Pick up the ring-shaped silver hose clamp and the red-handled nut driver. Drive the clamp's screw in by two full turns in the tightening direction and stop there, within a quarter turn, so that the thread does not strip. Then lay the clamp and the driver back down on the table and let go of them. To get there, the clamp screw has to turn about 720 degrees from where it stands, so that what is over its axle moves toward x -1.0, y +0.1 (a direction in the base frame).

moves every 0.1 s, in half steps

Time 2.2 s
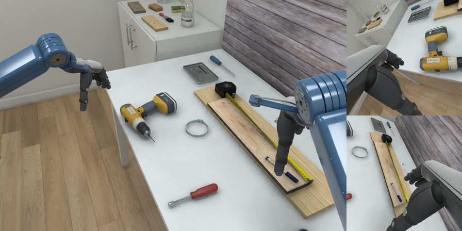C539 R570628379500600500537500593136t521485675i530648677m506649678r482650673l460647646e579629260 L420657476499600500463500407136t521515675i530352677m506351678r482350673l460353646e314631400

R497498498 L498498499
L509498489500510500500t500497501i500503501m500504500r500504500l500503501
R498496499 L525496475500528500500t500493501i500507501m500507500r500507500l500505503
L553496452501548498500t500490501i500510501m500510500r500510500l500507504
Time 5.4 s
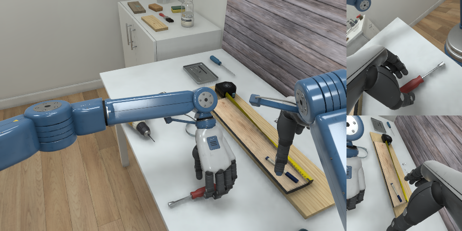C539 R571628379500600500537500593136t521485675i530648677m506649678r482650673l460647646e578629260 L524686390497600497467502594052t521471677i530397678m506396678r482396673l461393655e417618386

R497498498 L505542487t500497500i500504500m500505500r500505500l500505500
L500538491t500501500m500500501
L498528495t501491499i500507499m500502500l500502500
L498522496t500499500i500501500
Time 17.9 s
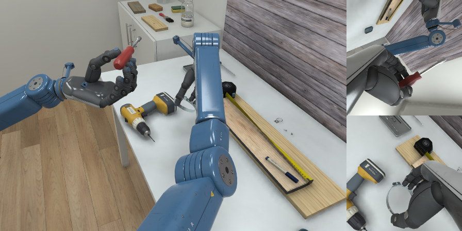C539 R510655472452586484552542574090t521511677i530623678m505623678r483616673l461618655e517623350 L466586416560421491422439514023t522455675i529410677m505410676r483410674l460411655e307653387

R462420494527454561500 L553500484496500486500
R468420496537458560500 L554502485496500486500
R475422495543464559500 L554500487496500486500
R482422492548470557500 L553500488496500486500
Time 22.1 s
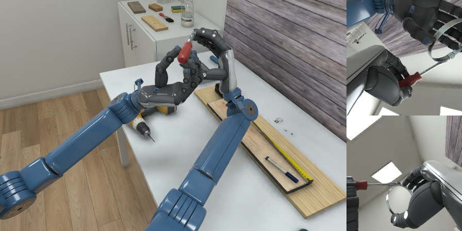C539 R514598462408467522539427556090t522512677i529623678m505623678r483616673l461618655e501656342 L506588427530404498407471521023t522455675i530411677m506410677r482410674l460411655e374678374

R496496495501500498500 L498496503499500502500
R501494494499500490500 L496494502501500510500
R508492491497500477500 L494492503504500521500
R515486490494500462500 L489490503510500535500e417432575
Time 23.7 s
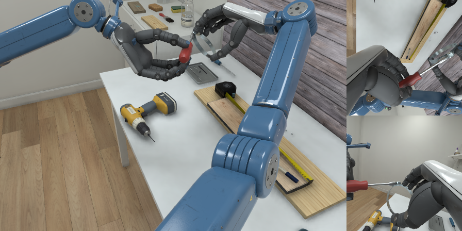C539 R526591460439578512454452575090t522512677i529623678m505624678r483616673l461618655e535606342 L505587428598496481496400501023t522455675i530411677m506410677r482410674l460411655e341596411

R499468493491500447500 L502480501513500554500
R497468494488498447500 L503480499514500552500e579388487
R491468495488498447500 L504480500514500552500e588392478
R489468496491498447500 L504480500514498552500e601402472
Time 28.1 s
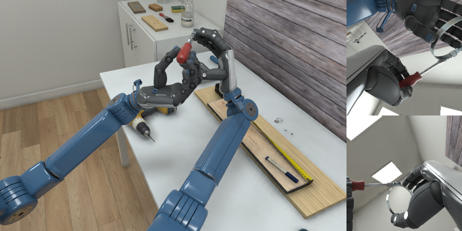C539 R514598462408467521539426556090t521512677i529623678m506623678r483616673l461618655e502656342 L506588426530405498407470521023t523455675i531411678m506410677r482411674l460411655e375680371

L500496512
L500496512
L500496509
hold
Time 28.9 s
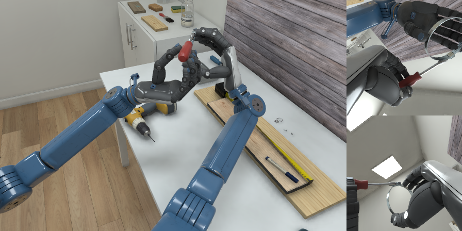C539 R515599462405480522529424558090t522512677i528623678m505623678r483616673l461618655e507654341 L506588428541409496411459520023t522455675i530411677m506410677r482410674l460411655e370675378

R519484490493498452500 L485488503512502548500e405410591
R522480489490498448500 L486486504513502551500t503468489i498523492r501505498
R522478489490500448500 L488484505513502551500
R519478490492500449500 L488484505513502551500
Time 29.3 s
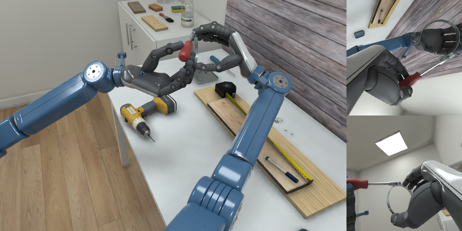C539 R520597461403516520501424564090t522512677i528623678m505623678r483616673l461618655e522641341 L506587428570429489431429516023t522455675i529411677m506410677r482411674l460411655e349652397

R517476491491500451500 L488484505513502551500
R515476490491500451500t501539494i500474498 L489484503513502551500
R514474492492500449500 L492482502513502551500
R514470492491500447500 L494482503513502554500
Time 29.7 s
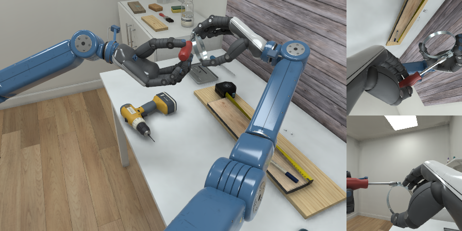C539 R523595460415550517475433570090t522512677i529623678m505623678r483616673l461618655e532624341 L505586428590459483461409510023t522455675i529411678m506410677r483411674l460411655e338621408

R509470492491500447500 L495482502513502554500
R507468492491498447500 L495480502513502554500
R504468493491498447500 L499480502513502554500
R501466494491498447500 L499480502513502554500
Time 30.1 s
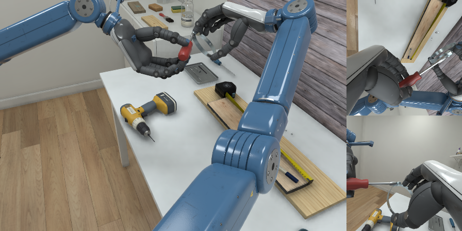C539 R526591460440579511452453574090t522512677i529623678m505623678r483616673l461618655e535603343 L505585429598498479498400502023t522455675i529411678m506410677r483412674l460411655e342595411

R498468495491498447500 L503482499513500554500e576380492
R496466495491498447500 L504480500513500554500
R492468493491498447500 L505480498513500554500
R489468496489498446500 L505484498513500554500
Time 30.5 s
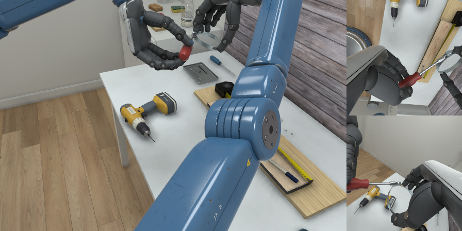C539 R528586460474596503439481577089t522513677i529623678m505623678r483616673l461618655e530584345 L506584429591536479536407493023t522455675i529411678m506410677r483412673l460411655e358571408

R486470497489498446500t500538494 L507484499513500554500
R481470496491496447500 L508486498514500552500
R481472496490496448500 L509486496514500552500
R481476496491498456500 L509490496512498544500
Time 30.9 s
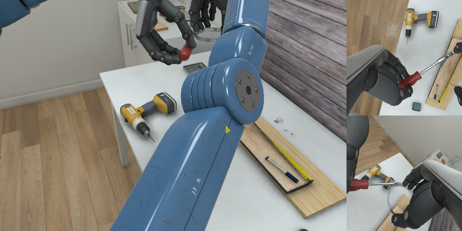C539 R527581460510599495436511576089t520512677i529623678m505623678r483616673l461618655e519568348 L506584429570569482567427485023t523455676i529411678m506411677r483412673l460411655e381554398

R482482495495498465500 L505492496510498531500
R488490493497498480500 L499496493506498517500e551482471
R492496493499498493500t503538495 L496498486
L493496480
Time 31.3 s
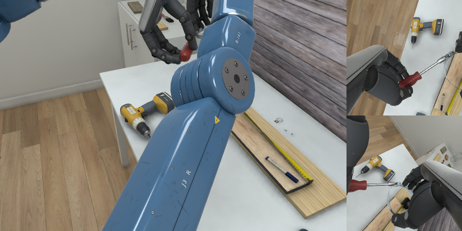C539 R527579460523597493438520576090t520512677i529623678m506623678r483616673l461618655e514564349 L506584427562577485575436483023t523455676i529411678m506411677r483412673l460411655e391548392

L491498479503500499500
R499504493505500516500 L489500487497500485500
R508514491508500534500 L487504495492500466500t502468487r500502500e426554550
R514524492511502550500 L485508503487500449500
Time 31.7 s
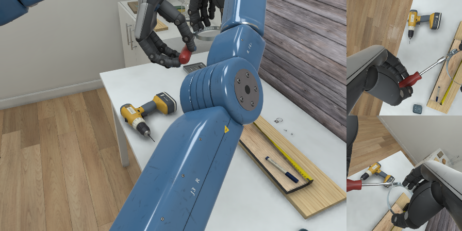C539 R527581459506600497435507576090t520512677i529623678m506623678r483616673l461618655e519568348 L506584424574565484563424485023t522455675i529411678m506411677r483412674l460411655e381552397

R513530493514502561500e557562484 L485510503484500438500
R511534493514502568500e555578483 L483512502482500435500
R508534491514502568500e545590486 L486512501483500433500
R502536492514502568500t504539495e532600488 L488512500483500433500
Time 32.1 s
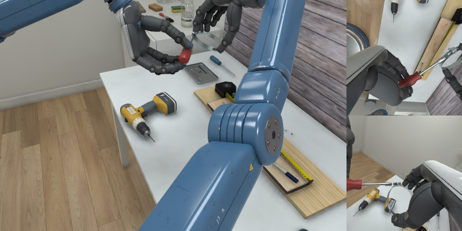C539 R527588459460591508442469575090t520512677i529623678m506623678r483616673l461618655e532586344 L505585424596521480521402496023t523455675i529411678m506411677r483412674l460411655e354575409

R501536494513502567500e522602489 L488514500483500433500
R496534495512502564500 L491514500485502437500
R492530498511502561500 L495514502486502439500
R488528498510502559500 L497512501487500442500
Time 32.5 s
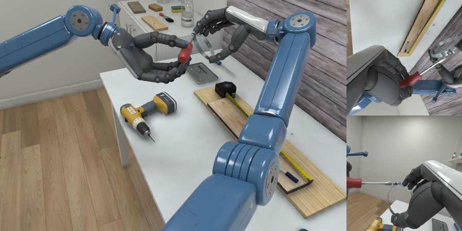C539 R525593460424563516464439571090t521512677i529623678m506623678r483616673l461618655e536611341 L505585424595475481476403507023t523455675i529411678m506411677r483412674l460411655e339604410

R485528498510500556500 L498516499488498445500
R482524499512500553500 L499514497488498447500
R479522500510500552500 L499512497488500447500e522642462
R479522500510500552500 L501510498488500447500e534632457
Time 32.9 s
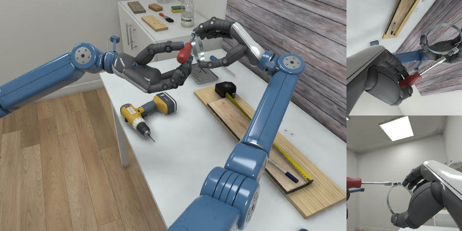C539 R521596460407529520491425566090t521512677i529623678m506623678r483616673l461618655e529631340 L504586424579441485442420515023t523455675i529411678m506411677r483412674l460411655e338632405

R478518502511500550500 L505512498489498450500e547634449
R478516502510500547500 L505514498489496450500e568638437
R476512502509500549500 L508510498489498450500e584638424
R474512501509500549500 L508508498488498452500e606638406
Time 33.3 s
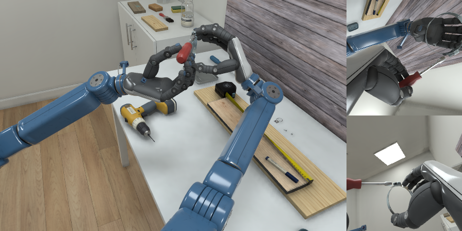C539 R517598461403494522519422560090t521512677i529623678m506623678r483616673l461618655e517646340 L505587424554416491418445519023t523455675i529411678m506411677r483412674l460411655e350658393

R473512503508500546500 L508508498488496452500e624630391
R476506502509500542500 L506508497489496455500e626606387
R482502499506500526500 L504504498492498470500e587562423
R489498499503500511500
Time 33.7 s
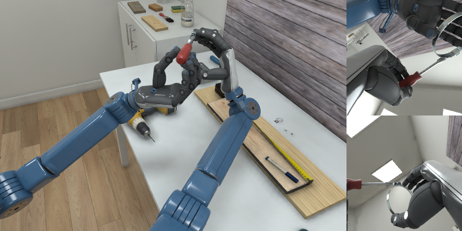C539 R514599462407470522537426555090t521512677i529623678m506623678r483616673l461618655e504656341 L505587424532405497407468521023t523455675i529411678m506411677r483412674l460411655e371678375

R495496497
L498500499498498499500
L498500499t502468488i499523491m500507497r500501500
hold
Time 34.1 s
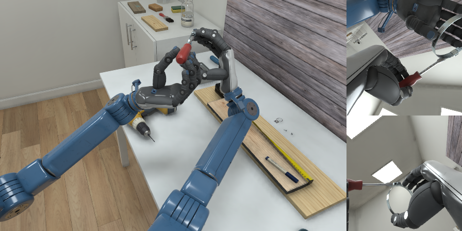C539 R514598462407469522538426555090t521512677i529623678m506623678r483616673l461618655e503656342 L505588424531405498407469520023t522455675i529411678m505411677r482412674l460411655e372679373

L499496497499500497500
L504498498500498484500
L508500498499494469500e592526435
L508502498498494471500
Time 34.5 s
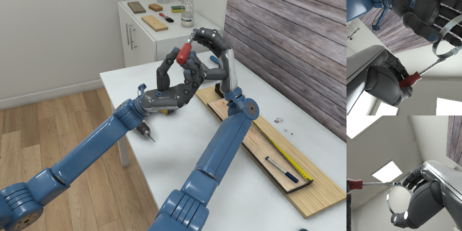C539 R514598462407469521538426555090t521512677i529623678m506623678r483616673l461618655e503656342 L506588424518402499403482519023t522455675i529411677m505411677r482411674l460411655e381682366

L505500498496496482500e546504471
R497496498 L497498501498498492500
hold
L497498498
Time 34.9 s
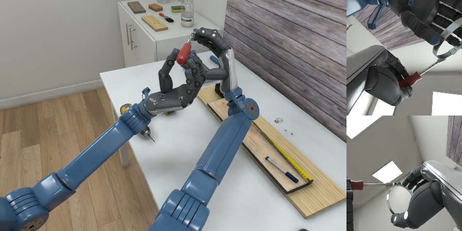C539 R514598462407469521538426555090t521512677i529623678m506623678r483616673l461618655e503656342 L506588425513401500402488517023t522455675i529411677m505411677r482411674l460411655e386683363

hold
hold
hold
L498496503
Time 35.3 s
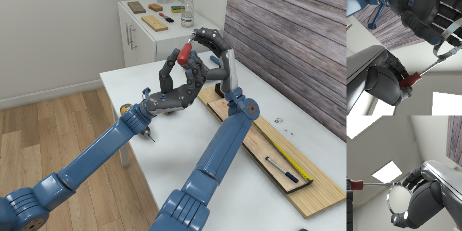C539 R514598462407469522538426555090t521512677i529623678m506623678r483616673l461618655e503656342 L506588425513401500402488517023t522455675i529411677m505411677r482411674l460411655e386683362

L501494507e502486517
L501494510e499484522
L499496511e498484520
L499496511e498484520
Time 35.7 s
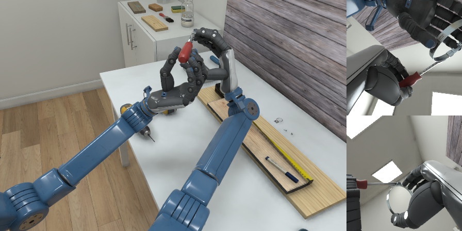C539 R514598462407469522538426555090t521512677i529623678m506623678r483616673l461618655e503656342 L507588427512401500402488517023t522455675i529411677m505411677r482411674l460411655e386681366

L500496509e499484518
L499498506
R498496495499500497500 L495496504501500503500
R501494494499500490500 L494496503503500511500e484494516
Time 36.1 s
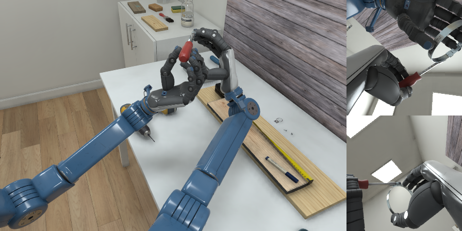C539 R514599462407471522537426556089t522512677i529623678m505623678r483616673l461618655e503656341 L507588428514401500403486518023t521455675i528411677m505411677r482411674l460411655e384679368

R507492492497500480500 L491494504504500521500e466490527
R514486492495498465500 L488492505506500533500e435476550
R517484491492498454500 L485490503510502543500e409454575
R519480490491500451500 L484490505512502548500e400432588
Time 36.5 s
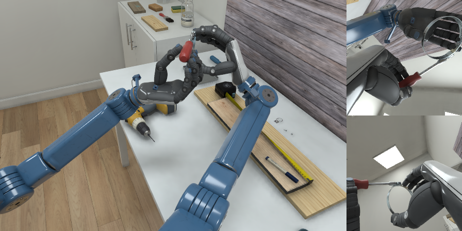C539 R517598462402497521516422561089t522512677i529623678m505623678r483616673l461618655e515648341 L507588428539408494410461517023t521455675i528411677m505410677r482411674l460411655e371675377

R519482490491500451500 L484488505513500551500e395404597
R519478490492498449500 L484484505513500551500e397380598
R517476491492498449500 L485484506511502550500e415372585
R514476492491500451500 L488484505512502548500e435370571
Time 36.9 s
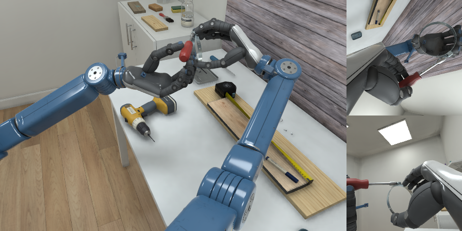C539 R521596461407532519488426567089t522513677i529623678m505623678r483616673l461618655e528632341 L506587428568428488429431514023t521455675i528411677m505410677r482411674l460411655e349653396

R514476492491500451500 L489484503514502549500e449362561
R513474493492498449500 L491482504513502551500e462356552
R508470493492498449500 L491480504513502551500e478356543
R507470492492500449500 L492480502513500551500e493360533
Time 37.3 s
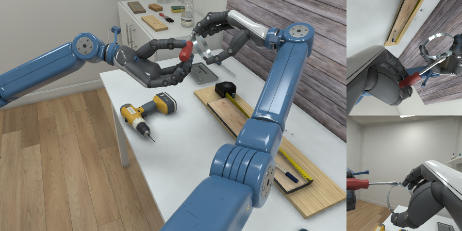C539 R525593460424563514464440572089t522513677i529623678m505623678r483616673l461618655e534613342 L506587429588457482458410508023t522455675i528411677m505410677r482411674l460411655e339624407

R504470493492500449500 L495480502513500551500e508368523
R502468492492498449500 L496478502513502551500e528374516
R501470494490498448500 L497480501513502551500
R496470495490498448500 L499480502513500551500
